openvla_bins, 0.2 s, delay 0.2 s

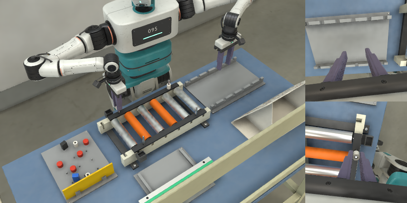R -159 19 1514, 2 67 74, -55 -61 57, 19. L 351 -183 1634, 2 68 74, -79 47 -40, 52. Base. Camera 1248, -2 -68 -74

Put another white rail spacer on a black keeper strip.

129 132 132 128 128 128 20 128 128 128 128 128 128 102 128 128 128
